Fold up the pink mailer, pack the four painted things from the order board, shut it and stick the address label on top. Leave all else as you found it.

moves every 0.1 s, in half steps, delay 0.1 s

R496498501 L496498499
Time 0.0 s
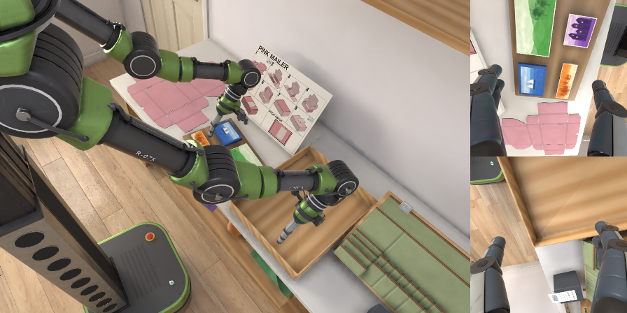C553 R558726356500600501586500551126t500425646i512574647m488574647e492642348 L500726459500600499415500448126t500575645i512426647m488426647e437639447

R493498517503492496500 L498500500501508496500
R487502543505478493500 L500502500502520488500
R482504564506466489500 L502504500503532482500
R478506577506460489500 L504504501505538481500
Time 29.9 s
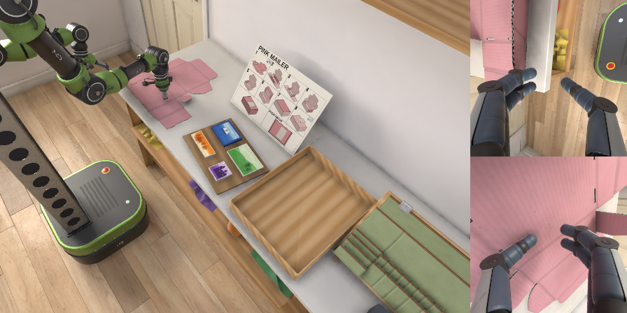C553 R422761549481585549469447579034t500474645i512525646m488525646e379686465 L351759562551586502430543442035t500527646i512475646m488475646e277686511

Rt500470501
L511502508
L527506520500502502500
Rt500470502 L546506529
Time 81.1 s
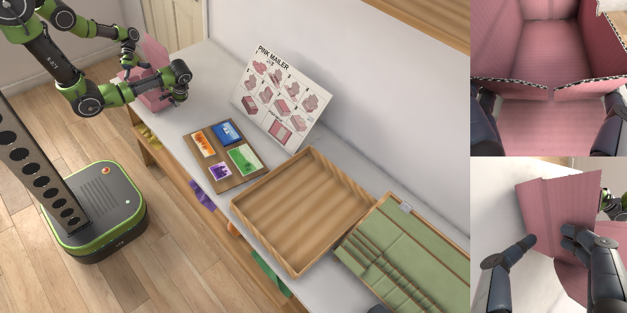C553 R435743522449564558459423549034t500474646i512525647m488525647e381688453 L397764564559553439423515438126t500589637i512413637m488422644e329677561

Ri500501500
R498500498498500498500
R496500501496502497500
R489500506497502495500 Li500503502
R486500512497500495500
hold
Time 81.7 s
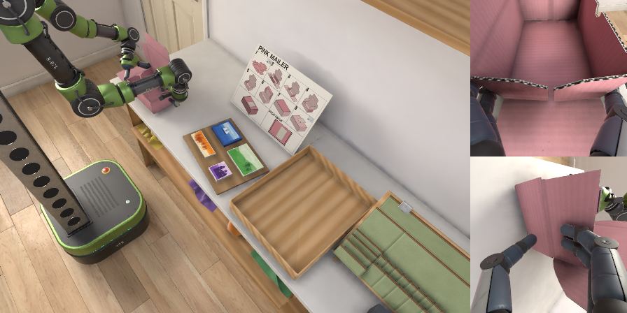C553 R434743522451566557458424551034t500474646i512525647m488525647e380688453 L397764564559553439423515438126t500589637i512412637m488422644e329677561

hold
R496498501i500502500
hold
hold
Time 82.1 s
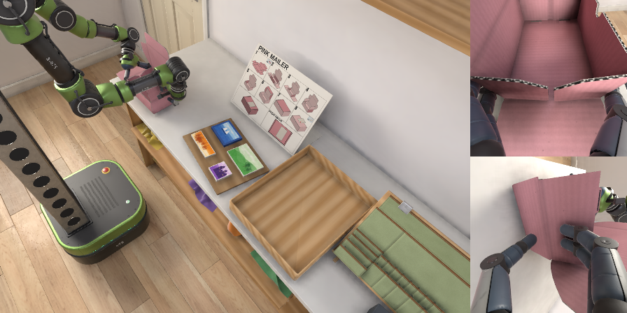C553 R433744524451567556457426551034t500474646i512525646m488525646e379688453 L397764564559553439423515438126t500589637i512412637m488422644e329677561

R493502507
R488504512m500502501
R483506518i500502501
R481508519498500500500
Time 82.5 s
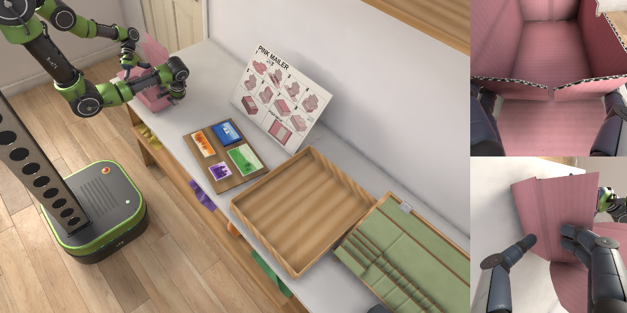C553 R432744525451567556457426551034t500474646i512525646m488524646e379688453 L397764564559553439423515438126t500589637i512412637m488422644e329677561

R481514517487500490500i500503501m500503501
R484520514477500480500
R486526512468500473500i500502500m500503501
R488532510464500470500i500499500m500503501
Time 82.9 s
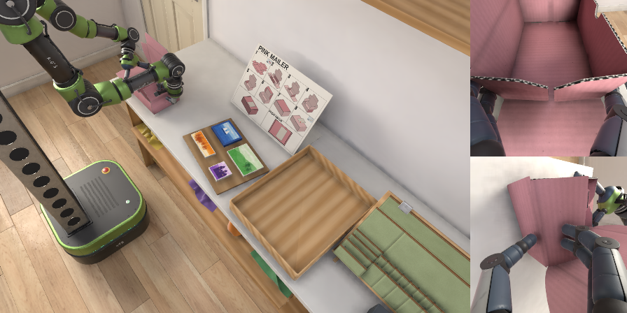C553 R430747527456574551453432557035t500474646i512527647m488526646e378688454 L397764564559553439423514438126t500589637i512413637m488422644e328677561

R491540509464500470500
R491548509466500470500
R493552507468500473500i500499500m500499501
R493554503473500478500i500498500m500499500
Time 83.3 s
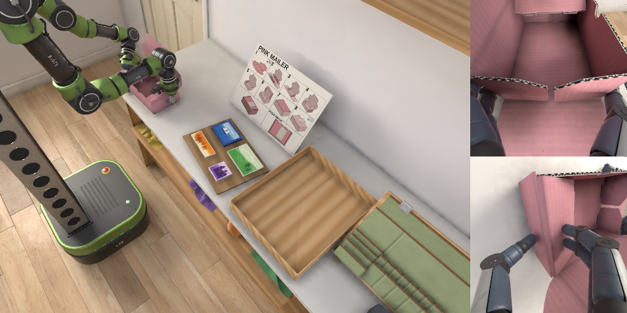C553 R429753529469588535443453568037t500474646i512527647m488528647e377688456 L397764564559553439423514438126t500589637i512413637m488422644e329677561

R496540501482500485500m500498500
Rm500497499
R500506498497500495500m500497499
Ri500498499m500497499
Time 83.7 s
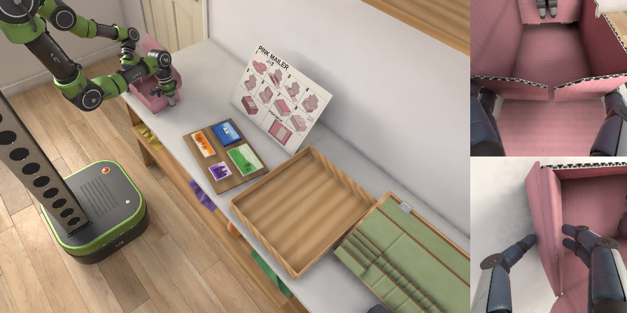C553 R429760529477594526440465572036t500474646i512526647m488527647e377688459 L397764564559553439423514438126t500589637i512413638m488423644e329677561

Ri500498499
Ri500498499m500497499
hold
Ri500498500
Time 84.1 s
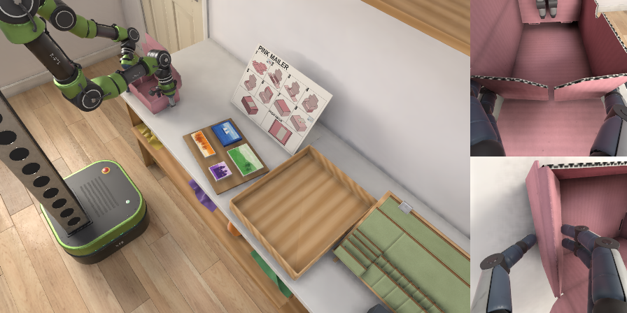C553 R429760529477594526440465572035t500474646i512525646m488526646e377688459 L397764564559553439423515438126t500589637i512413638m488423644e329677561

Rt500501500i500499500m500499500
R501500496502500502500t500506500i500501501m500500501
R503500494503500505500
R504500490507500505500t500506500i500501500
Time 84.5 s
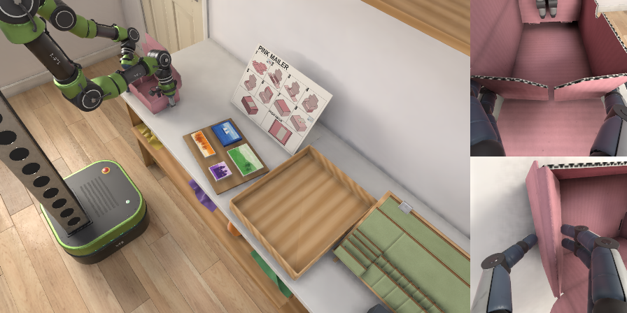C553 R429760529477594526440465572032t500476646i512526647m488526647e377688459 L397764564559553439423514438126t500589637i512413638m488423644e329677561

R506500489509500507500t500502499i500498499m500497499
R505500491509500507500t500503498i500494498m500494498
R503500492507500505500t500506497i500491498m500491497
R501500496i500491498m500491497 Lt500494503i500503501m500506503
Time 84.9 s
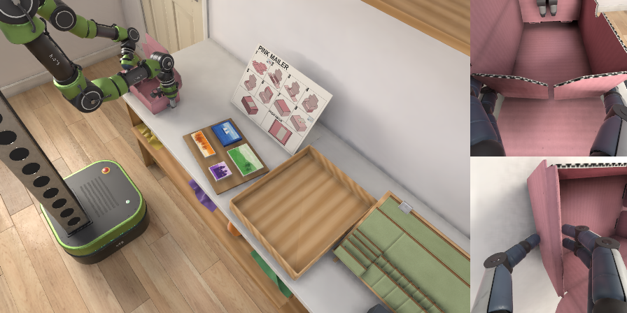C553 R430760528473592530441460570030t500479645i512526646m488527647e377688458 L397764564559553439423515438126t500588638i512413638m488423644e329677561

R500500498t500506498m500492498 Lm500508503
hold
R500502500t500504499 Lt500493504i500503502m500510504
Ri500496499
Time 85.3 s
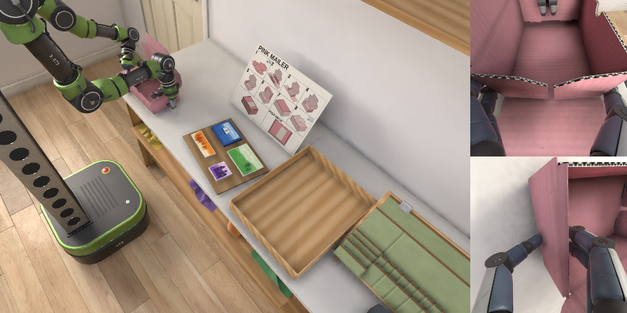C553 R430760528472591532442458569020t500483643i512520645m488520645e377688458 L397764564559553439423515438126t500587638i512415638m488424645e328677561

Rt500504500
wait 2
Rt500505499i500496500m500496500
Ri500495499
Rt500509497i500493498m500493498
Rt500517492i500486495m500486495
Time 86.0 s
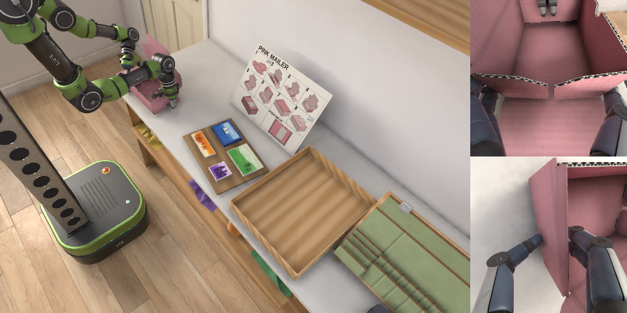C553 R430760528472591532442458570018t500484644i512519646m488520646e377688458 L397764564559553439423515438126t500588638i512415639m488424645e328678561

Rt500524487i500480492m500480492
hold
Rt500523489i500482493m500482493
hold
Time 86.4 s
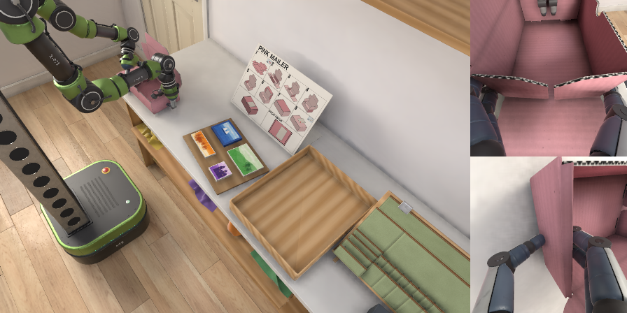C553 R430760527472591532442458570010t500488642i512515645m488515645e377688458 L397764564559553439423515438126t500588638i512415639m488424645e328678561

Rt500521490
Ri500484493 L501500496
hold
hold
